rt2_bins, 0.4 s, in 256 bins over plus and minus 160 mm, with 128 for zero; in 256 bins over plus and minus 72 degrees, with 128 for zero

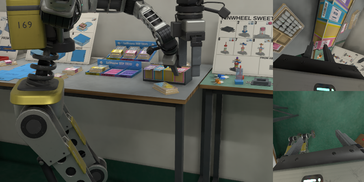R 378 -410 223, 0 0 -100, 0 -100 0, 110. L 494 176 72, 36 50 -79, 43 66 62, 33. Base. Camera 127 -1309 435, 12 95 -29, 99 -13 -2

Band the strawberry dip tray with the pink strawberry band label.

0 128 128 128 128 128 128 0 128 128 128 128 128 128 255 128 128 128
